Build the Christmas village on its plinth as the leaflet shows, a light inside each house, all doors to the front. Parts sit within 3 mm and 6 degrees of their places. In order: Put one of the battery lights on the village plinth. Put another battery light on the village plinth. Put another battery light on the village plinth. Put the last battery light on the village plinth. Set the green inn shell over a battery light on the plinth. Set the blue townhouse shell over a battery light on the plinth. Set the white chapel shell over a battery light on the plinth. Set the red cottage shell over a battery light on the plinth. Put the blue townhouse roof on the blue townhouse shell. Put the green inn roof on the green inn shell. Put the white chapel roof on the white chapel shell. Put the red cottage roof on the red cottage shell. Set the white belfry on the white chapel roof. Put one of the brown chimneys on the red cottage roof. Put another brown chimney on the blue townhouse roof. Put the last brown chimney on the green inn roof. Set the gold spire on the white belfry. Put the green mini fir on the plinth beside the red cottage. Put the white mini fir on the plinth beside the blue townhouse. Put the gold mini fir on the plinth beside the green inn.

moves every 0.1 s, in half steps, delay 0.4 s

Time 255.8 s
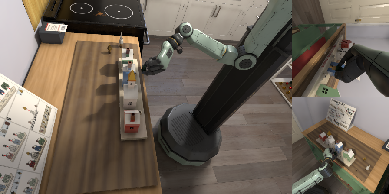C551 R522646405422562498502500400011t520534649i521576650m508554577r487551568e647620422

R506498411498492501500
R501500416
R491500424498494500500
R483502432
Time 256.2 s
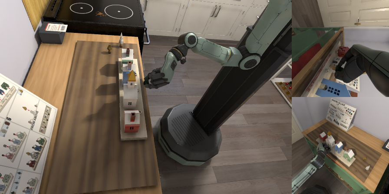C551 R525645383422562495506501400011t520534649i521576650m508554577r487551568e649620424

R473502447t502507498i500494498m500501499r500501500
R470504460
R474506469
R483508478
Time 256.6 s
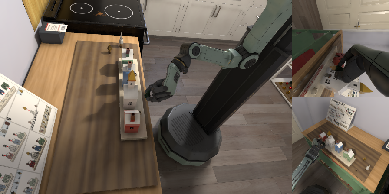C551 R525645365422562492510500401011t520534649i521575650m508554577r487551568e643620424

R493510488
R497510497
hold
hold
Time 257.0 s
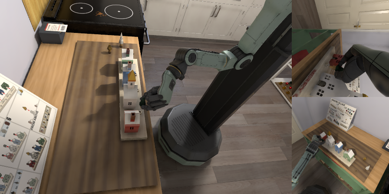C551 R519647357422562491511500401012t521534648i521576650m508554576r487552568e636620421

R500500500
hold
Rt500506499
hold
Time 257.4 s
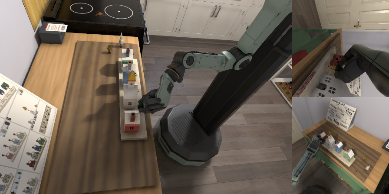C551 R519648356422562491511499401012t521534648i521576650m508554576r487552568e636620421

R500500500
hold
R498502500502500500500
hold
R500502500502500499500
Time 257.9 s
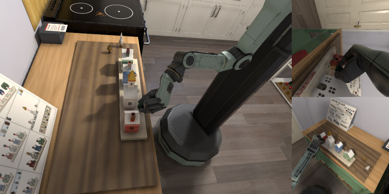C551 R519648356422562491511499401012t521534648i521576650m508554576r487552568e636620421

hold
hold
hold
R500502500502500500500
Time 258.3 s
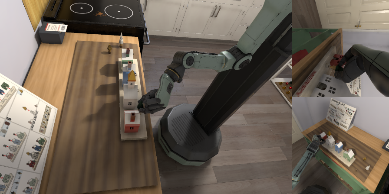C551 R518649356422563492511501401012t521534648i521576650m508554576r487552568e635620421

Rt499507499i501494499
R502502499
hold
R500502500502500500500
R500504500
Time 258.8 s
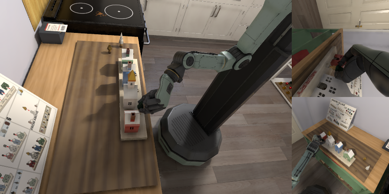C551 R518649356422563493511502401012t520534648i521576650m508554576r487552568e635620421

R500506498
hold
R500500500
hold
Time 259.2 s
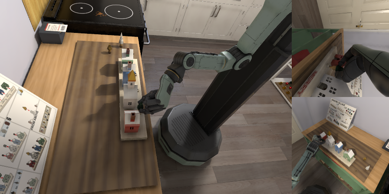C551 R519650356422562493511503401012t519535649i521576650m508554576r487552568e635620421

hold
Rt503506498
hold
hold
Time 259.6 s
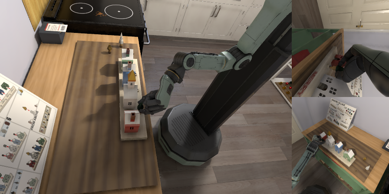C551 R519650356422563493511503401012t519535649i521576650m508554576r487552568e635620421

R500500500
R498498500
hold
R500496498499500498500
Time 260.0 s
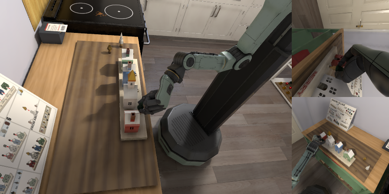C551 R519650356422563493511503401012t520535648i521576650m508554576r487552568e635620421

hold
Rt500506499
R500500502498500500500
hold
